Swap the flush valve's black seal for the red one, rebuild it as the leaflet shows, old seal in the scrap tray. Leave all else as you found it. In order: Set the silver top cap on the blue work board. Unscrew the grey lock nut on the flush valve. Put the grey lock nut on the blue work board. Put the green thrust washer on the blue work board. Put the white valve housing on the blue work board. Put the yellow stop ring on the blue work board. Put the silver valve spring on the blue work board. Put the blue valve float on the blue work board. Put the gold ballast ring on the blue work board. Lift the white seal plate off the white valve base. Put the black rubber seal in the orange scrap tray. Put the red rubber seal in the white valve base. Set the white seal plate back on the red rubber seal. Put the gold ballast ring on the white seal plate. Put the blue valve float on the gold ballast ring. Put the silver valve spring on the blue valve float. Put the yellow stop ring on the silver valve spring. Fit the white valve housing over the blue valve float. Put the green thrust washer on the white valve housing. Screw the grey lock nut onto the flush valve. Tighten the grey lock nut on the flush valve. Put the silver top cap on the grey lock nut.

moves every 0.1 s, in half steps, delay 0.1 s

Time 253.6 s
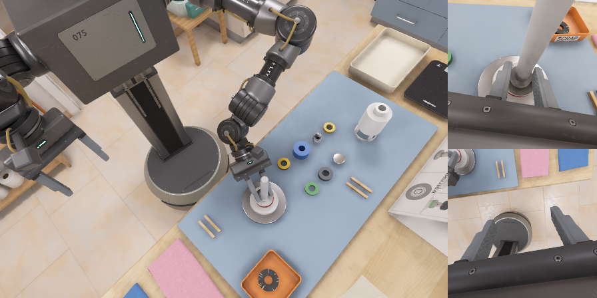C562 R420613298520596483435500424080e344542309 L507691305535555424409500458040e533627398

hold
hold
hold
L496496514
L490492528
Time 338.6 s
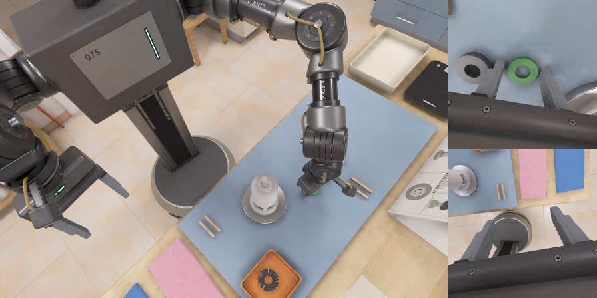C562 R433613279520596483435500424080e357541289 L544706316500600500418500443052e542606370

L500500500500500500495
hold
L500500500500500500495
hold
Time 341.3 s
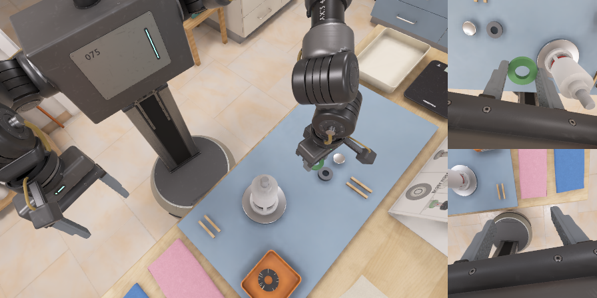C562 R433613279520596483435500424080e357541289 L536654317500600500418500443040e536569377

L422474477e462472476
L422490473e458476470
L424496473e458482468
L426500475
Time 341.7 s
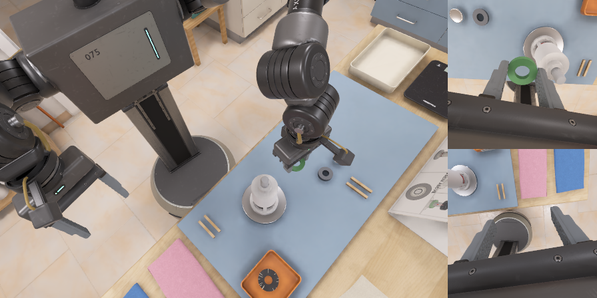C562 R433613279520596483435500424080e357541289 L521649312500600500418500443040e529564371

L430502479
L446506485
L464510490
L478514492
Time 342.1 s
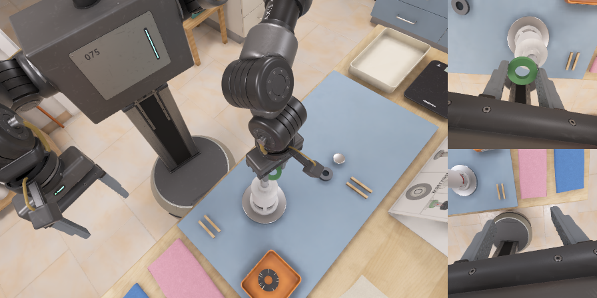C562 R433613279520596483435500424080e357541289 L509649308500600500418500443040e524565367

L488516494
L494518496
L496518498
L496512500
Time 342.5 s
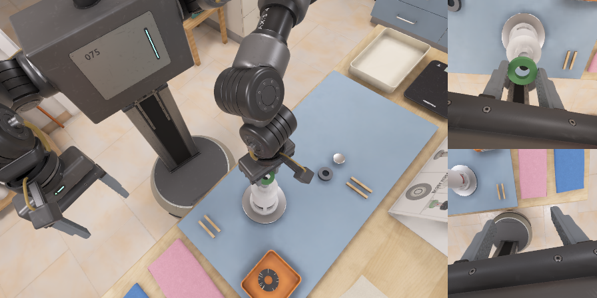C562 R433613279520596483435500424080e357541289 L507653307500600500418500443040e524567365

L498506500
L500500500
hold
hold
hold
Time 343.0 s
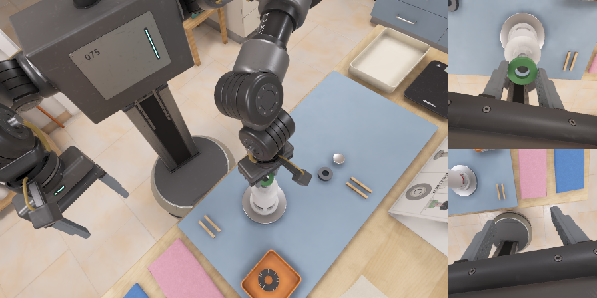C562 R433613279520596483435500424080e357541289 L507654307500600500418500443040e524567365

L500500500
L500502500
L500506498
L500510498
L498512498
L498512500
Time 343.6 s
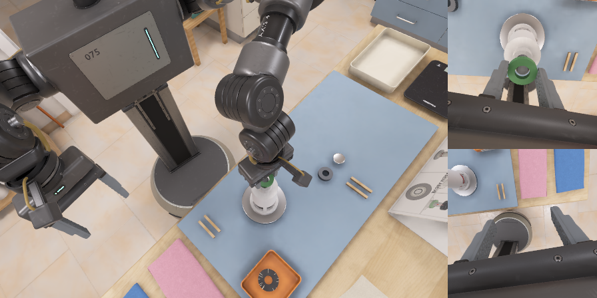C562 R433613279520596483435500424080e357541289 L507655307500600500418500443040e524568364

L500512500500502500500
L500510500
L500510500
L500510500
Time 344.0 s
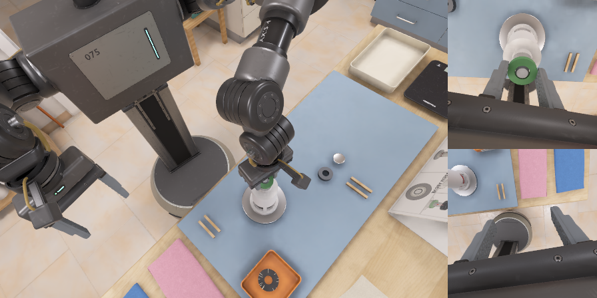C562 R433613279520596483435500424080e357541289 L507658307500600500417500444040e524570363

L500512500
L500512500
L500512500
L502510500
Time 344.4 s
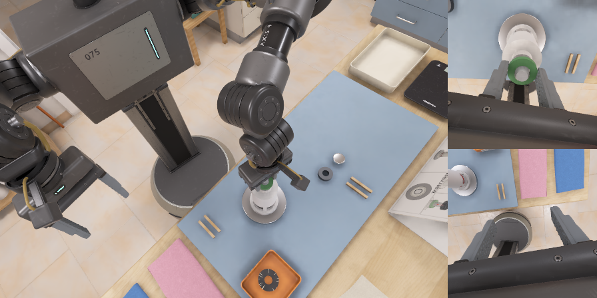C562 R433613279520596483435500424080e357541289 L507660307500600500417500444040e525571363

L502510500
L500510500
L500512500
L500510500
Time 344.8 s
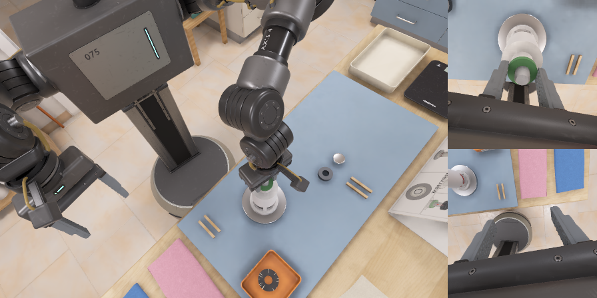C562 R433613279520596483435500424080e357541289 L507662307500600500417500444040e525573363

L500508500
L500506500
L500506500
L500506500
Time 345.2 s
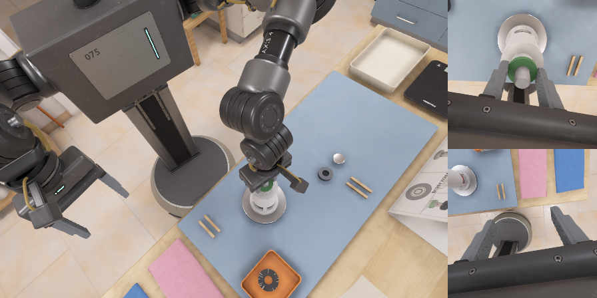C562 R433613279520596483435500424080e357541289 L507663307500600500417500444040e525574362

L500506500
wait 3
L500502500
L500500502
L500498502500500500516
hold
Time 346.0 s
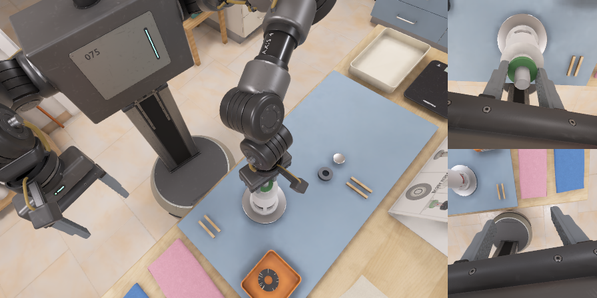C562 R433613279520596483435500424080e357541289 L507664307500600500417500444040e525574362

hold
hold
hold
hold
L502484500
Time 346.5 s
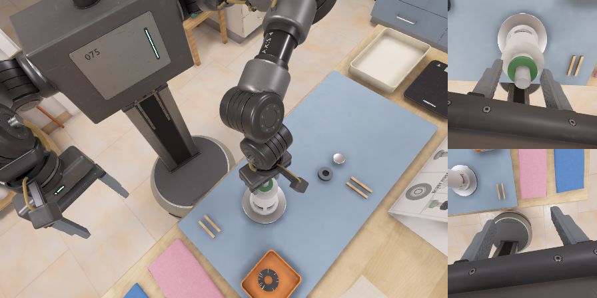C562 R433613279520596483435500424080e357541289 L507663307500600500417500444056e525574362

L502468500
L500452500
L500448502500498500505
L502444502500488500500
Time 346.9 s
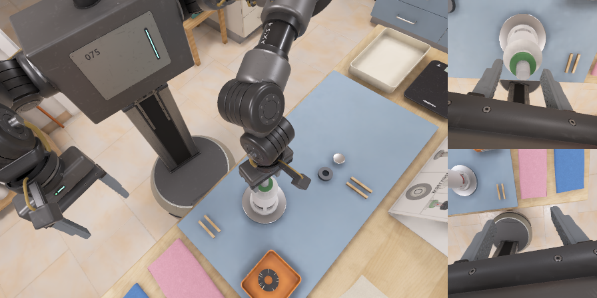C562 R433613279520596483435500424080e357541289 L507656307500600500417500444060e524569364

L508446504500476500500
L528462512500466500497
L548480520500462500500e522488528
L564496527502460500500e526486534
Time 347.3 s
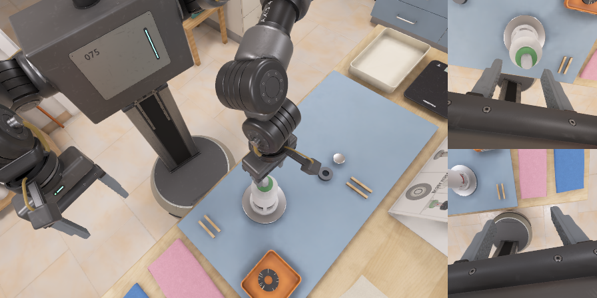C562 R433613279520596483435500424080e357541289 L511648309500600500430500429058e526565368

L570502529500460500500e526488534
L570502531500460500500
L570502529500460500500
L568508527500460500504
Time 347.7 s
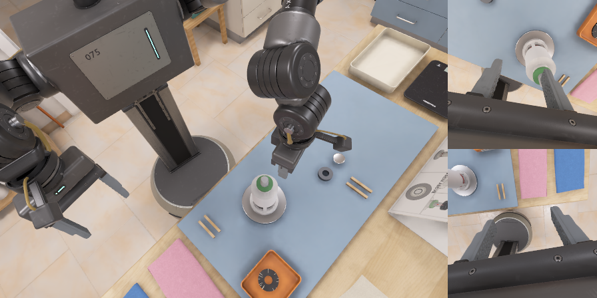C562 R433613279520596483435500424080e357541289 L525648314500600500452500412058e532564375

L564518527500460500500
L560526525500460500500
L556530521500460500500
L552540519500460500505
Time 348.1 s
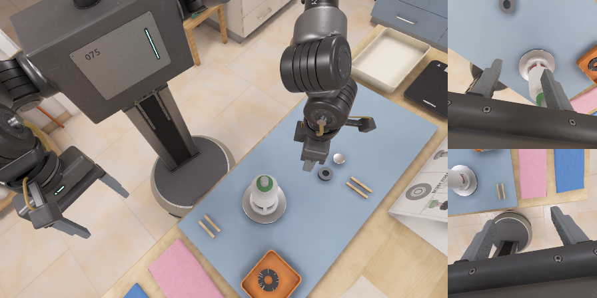C562 R434613279520596483435500424080e357541289 L537653319500600500477499403058e539569380

L546548518500460500505
L546556518500460500497
L544560518500460500500
L542562518500460500500
